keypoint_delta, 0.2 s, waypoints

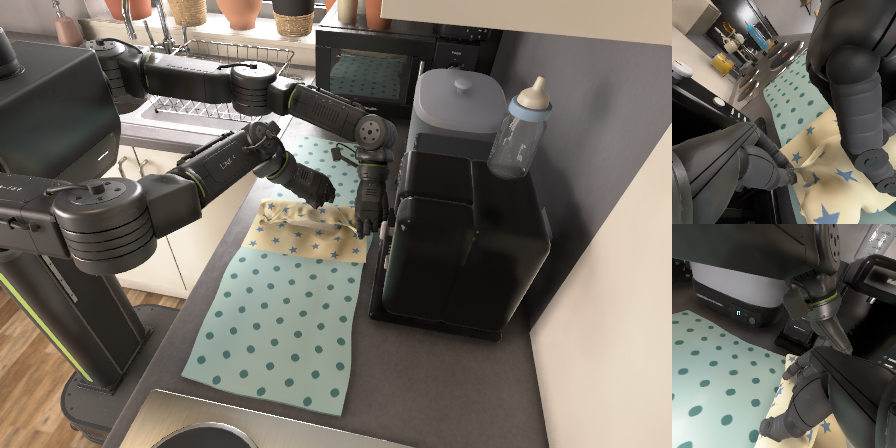R -27 549 661, 7 92 37, 98 1 -22, 36, tips 12 6 105, 12 73 106, 5 37 63, -8 33 56, -18 33 50. L 71 581 584, 0 100 0, 8 0 100, 0, tips 12 -33 106, 14 -43 105, 5 -38 52, -9 -36 47, -18 -35 43. Camera 615, 2 69 72, 100 -3 0

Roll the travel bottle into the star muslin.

R499492497496499502505500500t500500500i500500500m500500500r500500500l500500500 L500500500t503477490i504518491m500500500r500501501l501501501
